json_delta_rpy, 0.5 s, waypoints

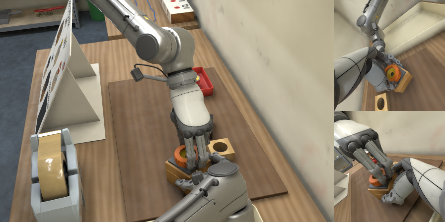R 574 108 48, -36 79 -50, 91 41 0, 66, tips 12 10 134, 25 91 136, 7 92 136, -11 92 132. L 569 120 98, 2 2 -100, 1 100 2, 51, tips 13 -17 134, 26 -85 135, 7 -84 135, -11 -45 61. Base. Camera 341 -431 668, 25 75 -61, 93 -35 -5

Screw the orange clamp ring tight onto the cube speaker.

{"right": {"position": {"x": -0.2, "y": 0.2, "z": -1.7}, "rotation": {"roll": -0.1, "pitch": -0.1, "yaw": 0.1}, "grip": 0.49, "thumb": {"thumb_x": 2.0, "thumb_y": 45.0, "thumb_z": -11.0}, "index": {"index_x": -2.0, "index_y": -26.0, "index_z": -4.0}, "middle": {"middle_x": -0.1, "middle_y": -13.1, "middle_z": -2.7}, "ring": {"ring_x": -0.2, "ring_y": -6.1, "ring_z": -0.2}}, "left": {"position": {"x": -0.1, "y": 0.0, "z": -0.8}, "rotation": {"roll": -0.4, "pitch": 1.2, "yaw": -58.0}, "grip": 0.35, "thumb": {"thumb_x": 2.0, "thumb_y": -30.1, "thumb_z": -7.0}, "index": {"index_x": -2.4, "index_y": 16.9, "index_z": -2.9}, "middle": {"middle_x": -0.1, "middle_y": 15.9, "middle_z": -3.7}, "ring": {"ring_x": 0.0, "ring_y": -0.7, "ring_z": -1.3}}}
